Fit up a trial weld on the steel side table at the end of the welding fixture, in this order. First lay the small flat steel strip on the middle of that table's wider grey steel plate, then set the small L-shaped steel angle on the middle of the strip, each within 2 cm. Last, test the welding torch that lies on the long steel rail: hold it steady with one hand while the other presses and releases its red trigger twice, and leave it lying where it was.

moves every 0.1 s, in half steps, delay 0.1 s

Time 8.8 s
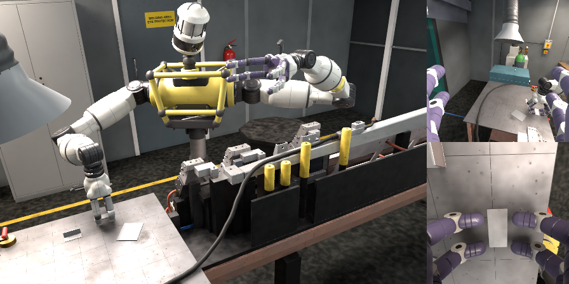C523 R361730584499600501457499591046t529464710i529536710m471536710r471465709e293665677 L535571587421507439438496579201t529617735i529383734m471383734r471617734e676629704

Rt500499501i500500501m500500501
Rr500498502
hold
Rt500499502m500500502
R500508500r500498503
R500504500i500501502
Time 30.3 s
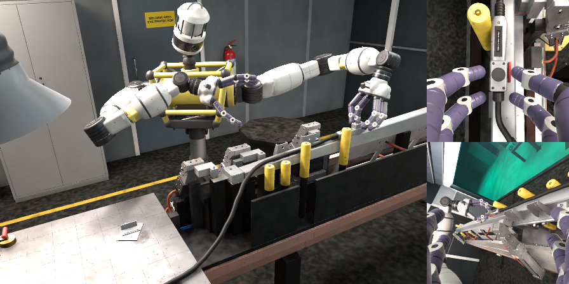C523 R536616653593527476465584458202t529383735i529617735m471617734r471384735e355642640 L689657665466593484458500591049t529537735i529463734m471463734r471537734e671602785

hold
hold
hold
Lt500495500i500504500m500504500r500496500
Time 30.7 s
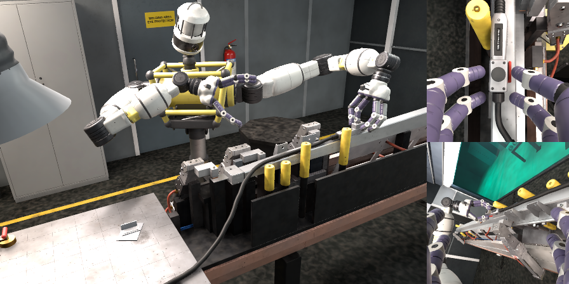C523 R536616653593527476465584458202t529383735i529617735m471617734r471384735e355642640 L689659665466593484458500591049t529538734i529463734m471463734r471537734e671602785

hold
Lt500495500i500504500m500504500r500496500
Lt500495500i500504500m500504500r500496500
Lt500495500i500504500m500504500r500496500
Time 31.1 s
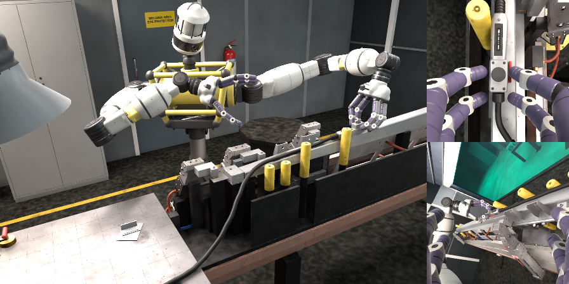C523 R536616653593527476465584458202t529383735i529617735m471617734r471384735e355642640 L689659665466593484458500591040t529532734i529467734m471467734r471533734e671602785

Lt500495500i500504500m500504500r500496500
Lt500501500i500504500m500504500r500496500
Lt500501500i500504500m500504500r500496500
Li500504500m500504500r500496500
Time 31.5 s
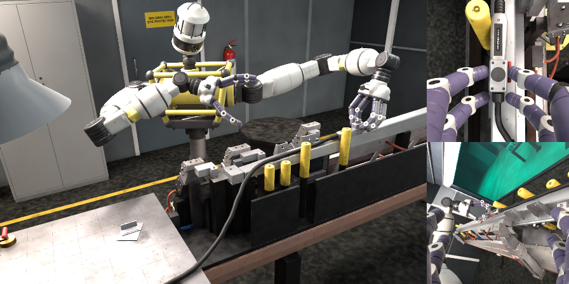C523 R536616653593527476465584458202t529383735i529617735m471617734r471384735e355642640 L689659665466593484458500591033t529530735i529471734m471472734r471528734e671602786

Li500499500m500504500r500496500
Lm500504500r500501500
Lm500504500
Lm500504500
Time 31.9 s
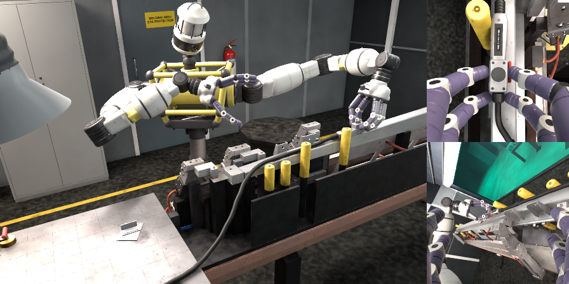C523 R536616653593527476465584458202t529383735i529617735m471617734r471384735e355642640 L689659665466593484457500591033t529530735i529471734m471477734r471527734e671602785

Lt500495498i500506498m500505498r500493498
Lt500486495i500519493m500517493r500480493
Lt500478491i500531487m500529486r500469487
Lt500477491i500533487m500533485r500467486
Li500532487m500532485
hold
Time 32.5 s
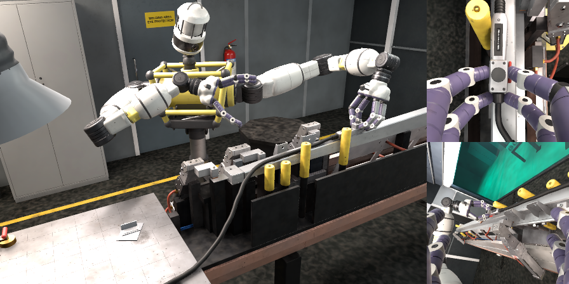C523 R536616653593527476465584458202t529383735i529617735m471617734r471384735e355642640 L688659665466593484458500591027t529527734i529474733m471479733r471524733e671602785

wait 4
L502496500
hold
hold
hold
R504500500 L500484502
R508502497 L498468504
R512502497 L496448506
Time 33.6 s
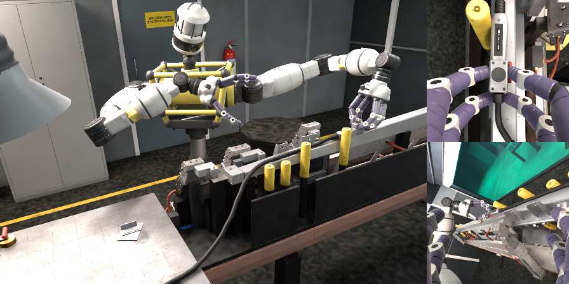C523 R536616653593527476465584458202t529383735i529617735m471617734r471384735e356642640 L689658665466593484458500591027t529527734i529474733m471479733r471524733e671602785

R514502497 L494426506
R518504497 L490408505
R520504497 L482400503
R522504494 L468400500
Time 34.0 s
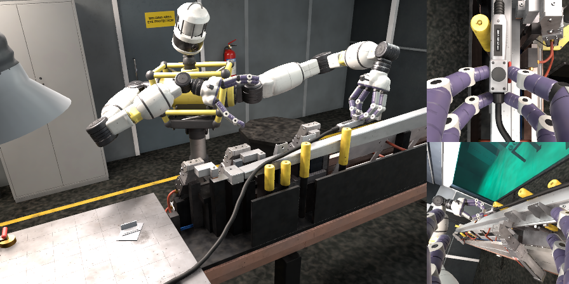C523 R540616652593527476465584458202t529383735i529617735m471617734r471384735e359642640 L688645666468593484457501590027t529527734i529474734m471479733r471524733e671598784

R524504492 L454404495498500506500
R526506494 L437420487496496506500
R528506494e520498497 L424434479495494508500
R529506492e522498498 L414446476495494510500e496490500
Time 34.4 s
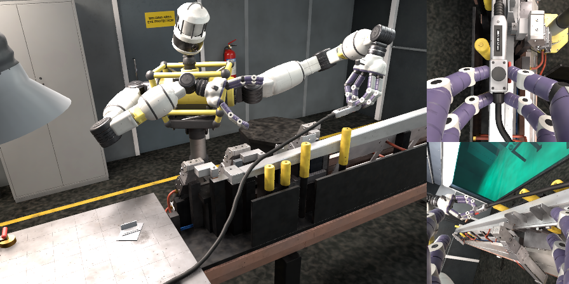C523 R545617651593527476465584458202t529383735i529617735m471617734r471384735e364642639 L678626665470594483455501589027t529527734i529474734m471479733r471524733e670593782

R527504492 L412452472493494511500e498492500
R528504494 L410454472493492511500e498494500
R526506494 L410452474493492511500e498494500
R526504494 L410450472491492513500e500494496
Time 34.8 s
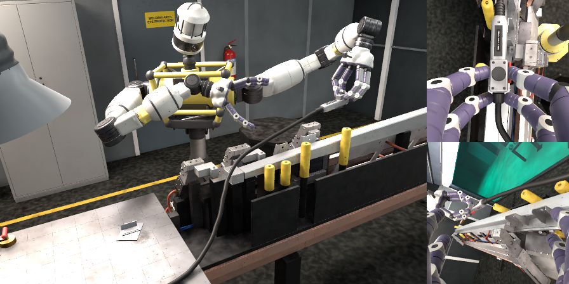C523 R551619649593528476465584458202t529383735i529617735m471617734r471384735e369642638 L660616660470593480451503587027t529527734i529474734m471479733r471524733e669589781

R524504494 L410452472491492513500e500494496
R522506494498500500500 L412452472491492513500e500492494
R522504494 L410450472491492513500i500532485m500531486e499490492
R518502495 L412450474491492511500e499488490
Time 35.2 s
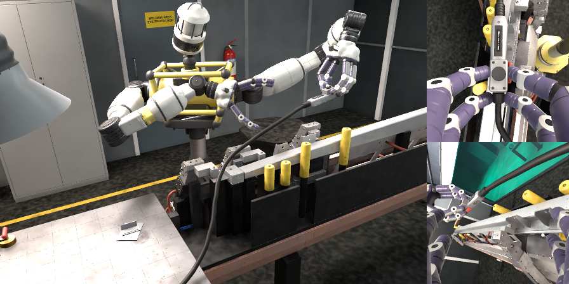C523 R557620648593528476464583458202t529383735i529617735m471617734r471384735e374642638 L640606654470592475445504584027t529528734i529474734m471479733r471524733e668584779

R518502497 L410452474491492511500e497484490
R516502495500500498500 L418456476491494513500e495484490
R516502497 L424458477491494513500e497488492
R516504497 L432460477491494513500e498490494
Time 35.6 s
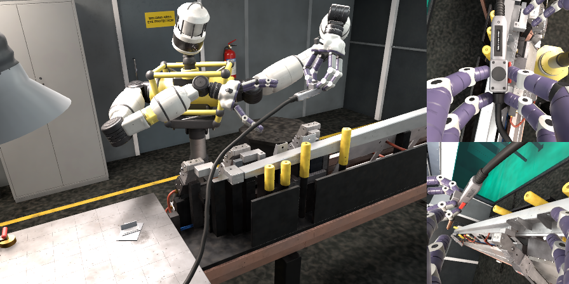C523 R561620646593527476465583457202t529383735i529617735m471617734r471384735e377642638 L621597649471591472441506580027t529528734i529474734m471479733r471524733e666576775

R514502497 L443464482491496511500e498492496
R512504497 L453468485491496511500e500498500
R512502497 L459472487491496511500e500502502
R510502497 L467476490e502506504
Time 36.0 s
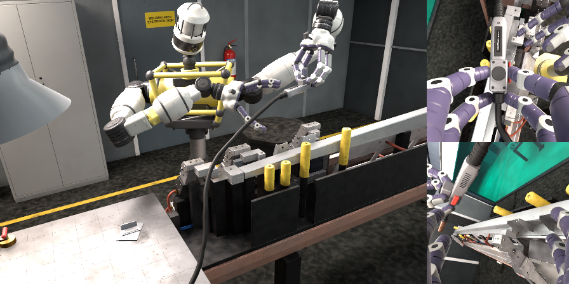C523 R565621645593527477465584457202t529383735i529617735m471617734r471384735e380642638 L608591644471590469437506577027t529528734i529474734m471479733r471524733e663568772

R508502499 L475482492493498511500e504510504
R506500500 L488486495
R506502500
Li500533485m500530487
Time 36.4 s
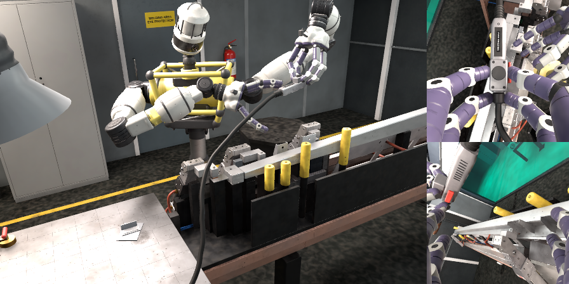C523 R566622645593527476465584457202t529383735i529617735m471617734r471384735e382643638 L602588643470590467435506576027t529528734i529474734m471479733r471524733e662564771

L502494500493502509500
R500498500
L500494502493500509500
hold
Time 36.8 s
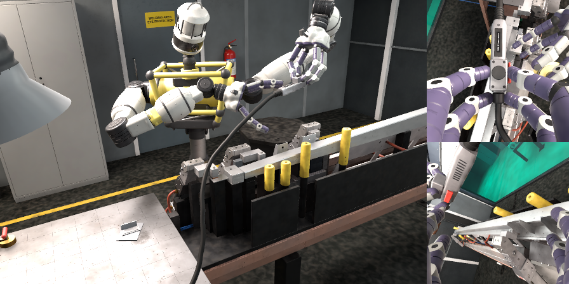C523 R567622645593527476465584457202t529383735i529617735m471617734r471384735e382643638 L602588642468589466436506577027t529528734i529474734m471479733r471524733e663567771

hold
hold
hold
L500494500
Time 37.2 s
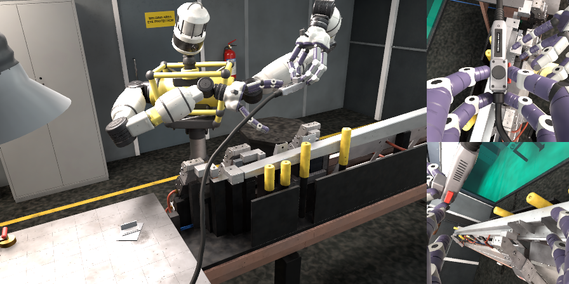C523 R567622645593527476465584457202t529383735i529617735m471617734r471384735e382643638 L602588643467588465436506576027t529528734i529474734m471479733r471524733e663568771

hold
L498494500
hold
hold
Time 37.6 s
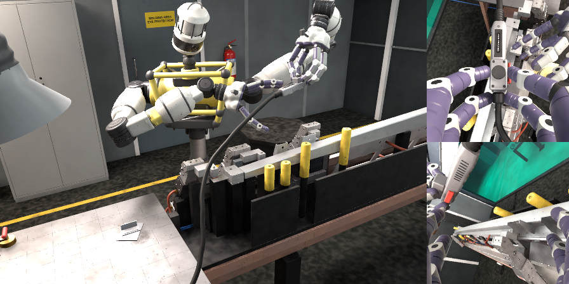C523 R567622645593527476465584457202t529383735i529617735m471617734r471384735e382643638 L602588642467588465436506576027t529528734i529474734m471479733r471524733e663568771

L500494500494500506500
R502500498 L500492500496500504500
R507498491 L498486500498500502500
R513496483 L496480498500500498500
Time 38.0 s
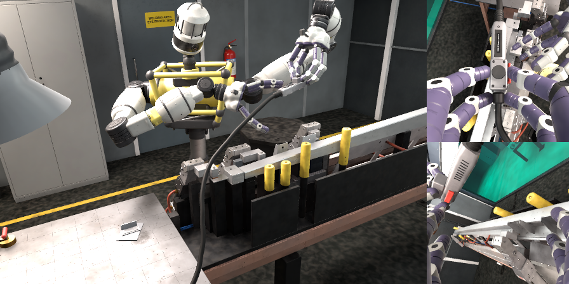C523 R567622645593527476465584457202t529383735i529617735m471617734r471384735e382643638 L602588642467588465436506576027t529528734i529474734m471479733r471524733e663567771

R515494481 L494478496502498496500
R517496479 L494478496504498498500
R515498479 L494478498502500498500
R513498481 L496484498
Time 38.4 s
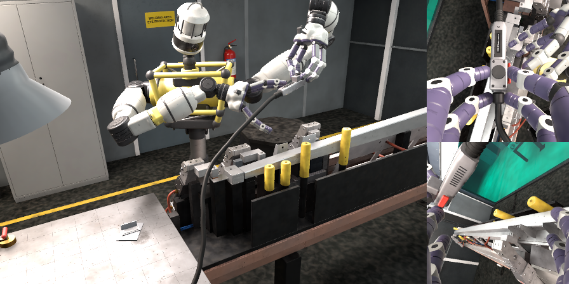C523 R571621641593527477465584457202t529383735i529617735m471617734r471384735e385641638 L601585642473591469435506576027t529528734i529474734m471479733r471524733e659559768

R511498487 L498490500496500504500
R508498493
hold
Li500534484m500529488
